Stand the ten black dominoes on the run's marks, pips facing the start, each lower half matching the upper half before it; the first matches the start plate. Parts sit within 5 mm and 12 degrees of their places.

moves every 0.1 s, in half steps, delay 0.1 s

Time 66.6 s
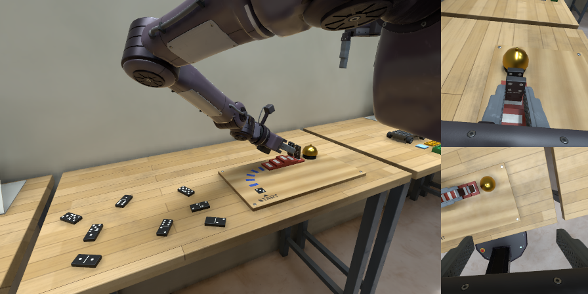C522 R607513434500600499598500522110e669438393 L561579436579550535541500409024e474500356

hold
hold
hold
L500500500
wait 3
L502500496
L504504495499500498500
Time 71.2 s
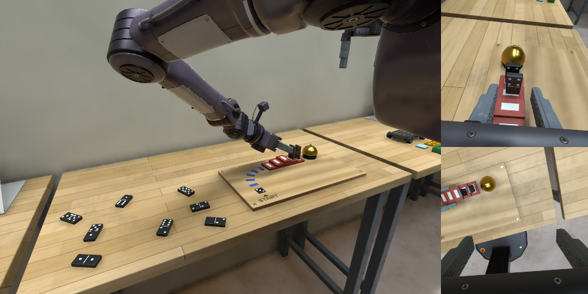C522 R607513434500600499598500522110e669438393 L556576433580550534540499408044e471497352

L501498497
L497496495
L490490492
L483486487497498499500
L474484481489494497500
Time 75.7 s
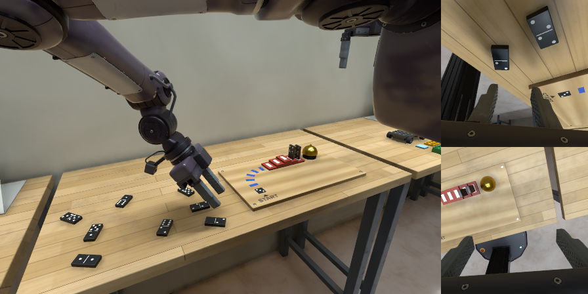C522 R606513434500600499598500522110e668438393 L499582365558581493517496598044e457484306

L492524484
L498518492
L503512498
hold
hold
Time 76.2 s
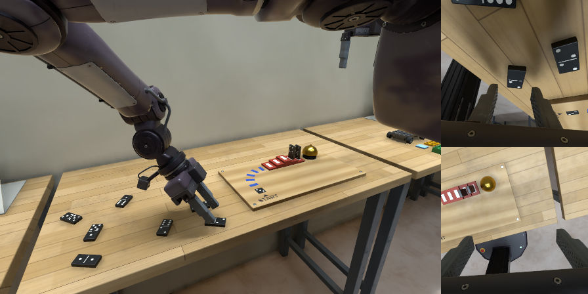C522 R606513434500600499598500522110e668438393 L496588361557582492514500599044e457485306

L502498499
hold
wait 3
L504498500
hold
hold
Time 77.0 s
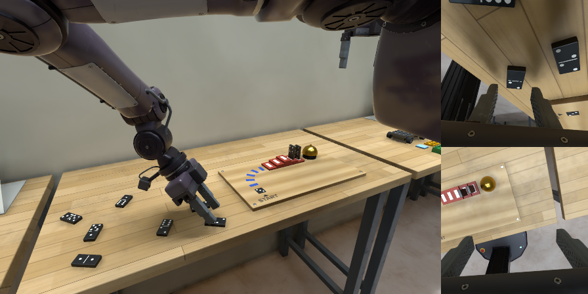C522 R606513434500600499598500522110e668438393 L497588361557582492514500599044e457485306

hold
L502506499500500500497
L502512496
L503514498e498500515
L502514499500500500497
L501510502
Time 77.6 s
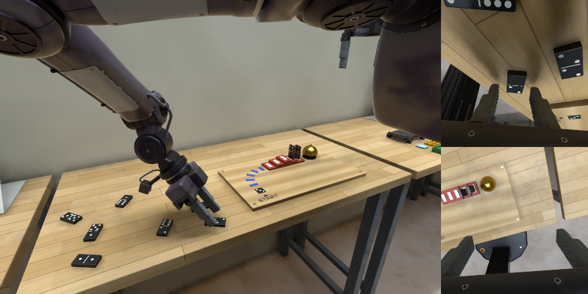C522 R606513434500600499598500522110e668438393 L497591361557582492514500599041e457485308

L503508498
L502506496
L502504496
hold
L502498499501500502503
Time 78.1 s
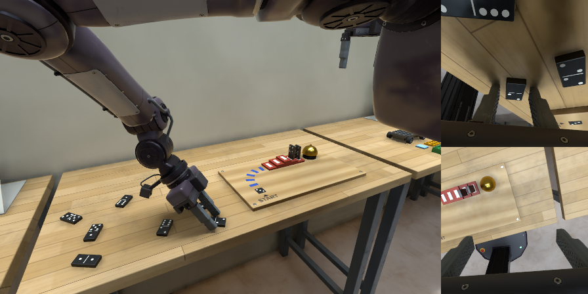C522 R606513434500600499598500522110e668438393 L497593361557581492514500599038e457486310

L502498499501500502497
hold
hold
L502498499500500500497
L502498499500500500497
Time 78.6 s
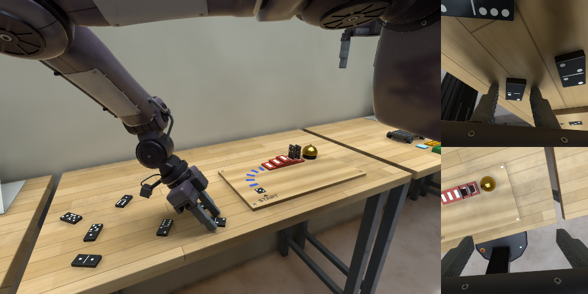C522 R606513434500600499598500522110e668438393 L497593361557582492514500599036e457486309

hold
L503498498500500500497
hold
L502498499500500500497
L502498499500500500497
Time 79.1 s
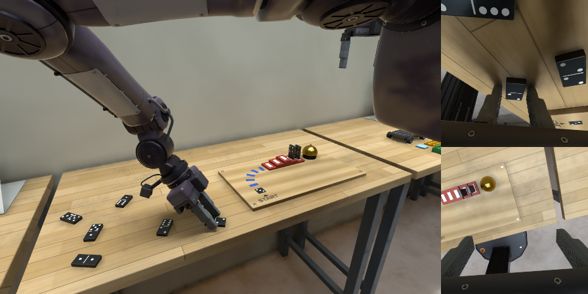C522 R606513434500600499598500522110e668438393 L497593361557582492514500599032e457486309

hold
hold
hold
L502500499500500500497
hold
L502498499500500500497
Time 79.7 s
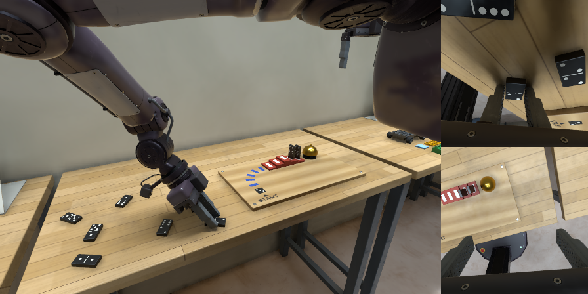C522 R606513434500600499598500522110e668438393 L497593361557582492514500599026e457486310

hold
L502498499501500502497
hold
L503498498500500500497
hold
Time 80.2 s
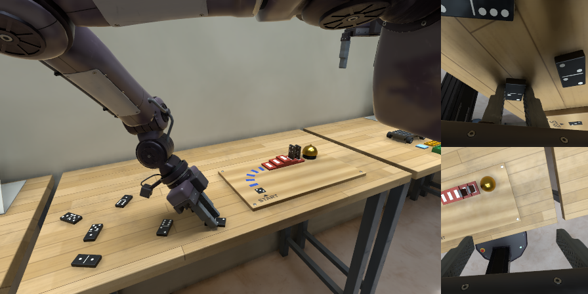C522 R606513434500600499598500522110e668438393 L497593361557582492514500599024e457486309

hold
L502488499500500500497
L504478502502502499500
L509466506506506499500
L513458510511512498500
L518456522520518497500
